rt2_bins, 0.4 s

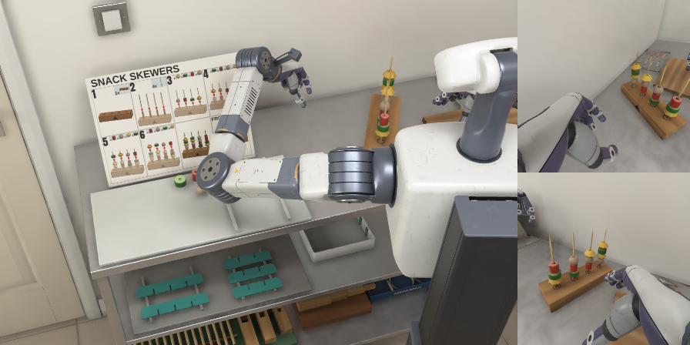R 535 -93 153, -3 48 -88, 94 32 14, 96, tips 15 -12 123, 21 106 124, 4 106 125, -13 107 122, -28 104 102. L 574 292 188, -13 -48 -87, -96 29 -1, 27, tips 15 -18 124, 15 -77 125, 6 -44 74, -10 -40 66, -21 -39 60. Base. Camera -840 372 1261, 72 3 -69, 2 -100 -1

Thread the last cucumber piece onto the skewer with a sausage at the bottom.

0 128 128 128 128 128 128 0 128 128 128 128 128 128 128 128 128 128 128 128 128 128 128 83 172 126 128 127 155 183 128 128 128 128 128 128 128 128 128 128 128 128 128 128 128 128 128 128
